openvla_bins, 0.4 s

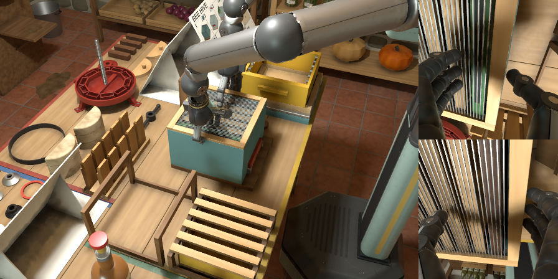R 62 -155 1434, -3 82 57, 38 -51 77, 104, tips 0 -65 145, 23 57 148, 0 57 148, -23 56 148. L -12 -26 1305, 12 54 83, -36 80 -47, 59, tips 0 34 144, 23 -43 147, 0 -43 147, -23 -43 147. Base. Camera 1084, -1 -72 -69

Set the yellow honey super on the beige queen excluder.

128 128 128 128 128 128 221 128 128 128 128 131 127 128 132 127 128 133 127 128 128 128 128 128 128 140 128 137 128 128 128 128 128 128 128 128 128 128 128 128 128
